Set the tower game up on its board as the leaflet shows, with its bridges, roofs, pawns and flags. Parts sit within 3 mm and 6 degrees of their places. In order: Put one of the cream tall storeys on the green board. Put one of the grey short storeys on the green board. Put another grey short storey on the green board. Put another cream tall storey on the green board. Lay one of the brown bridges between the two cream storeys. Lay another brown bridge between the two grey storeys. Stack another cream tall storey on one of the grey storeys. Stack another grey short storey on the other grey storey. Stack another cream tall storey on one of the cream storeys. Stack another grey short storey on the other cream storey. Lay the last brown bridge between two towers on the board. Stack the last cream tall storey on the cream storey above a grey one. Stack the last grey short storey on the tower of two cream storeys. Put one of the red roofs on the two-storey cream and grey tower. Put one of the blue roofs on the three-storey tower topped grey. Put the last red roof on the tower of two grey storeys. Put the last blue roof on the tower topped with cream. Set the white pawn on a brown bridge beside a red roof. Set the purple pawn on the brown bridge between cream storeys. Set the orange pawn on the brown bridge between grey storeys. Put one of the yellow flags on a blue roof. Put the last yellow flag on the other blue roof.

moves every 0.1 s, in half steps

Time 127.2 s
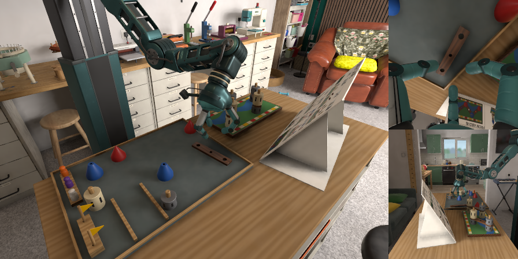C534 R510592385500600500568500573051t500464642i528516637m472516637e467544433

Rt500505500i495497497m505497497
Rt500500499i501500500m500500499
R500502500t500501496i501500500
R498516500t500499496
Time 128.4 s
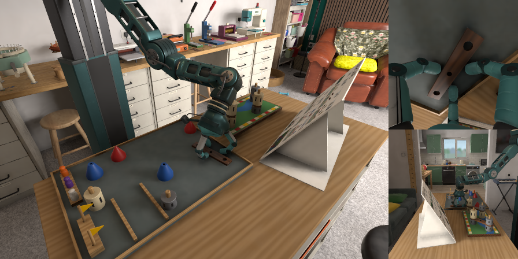C534 R510614385499600500567500575048t500468637i527516636m472516636e467544433

hold
hold
R500500500
R500502500
Rt500504499i496498500m504498500
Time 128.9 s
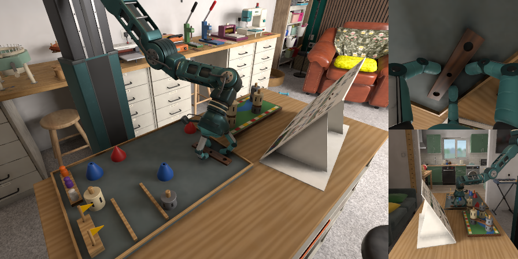C534 R510614385500600500567500575048t500468637i527516636m472516636e467544433

hold
R500500500t500504500
Rt500505500i496498500m504498500
Rt500500501i496498500m504498500
R500502500t500499500
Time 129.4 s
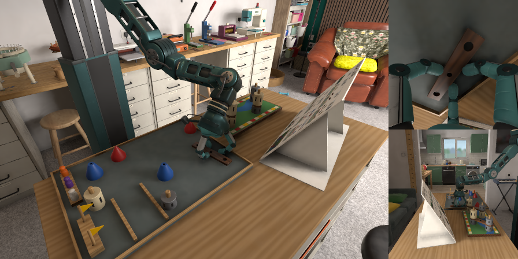C534 R510614385500600500567500575038t500472637i523513636m477513636e467544433

Ri501500500m504498500
Ri501501500m504498500
R500502500m504498500
Rm504497500
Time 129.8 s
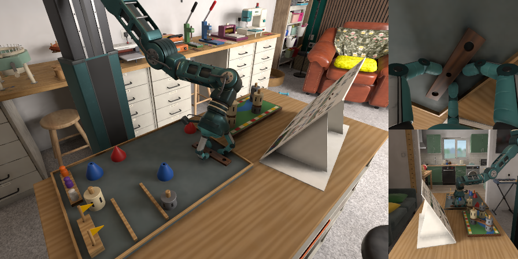C534 R510614385500600500567500575037t500470637i523513636m480512637e467544433

R500502500t500503499i497499499m502499499
Rt500506498i495497497m504498497
Ri494497497
Rt500506498i495497498m505497497
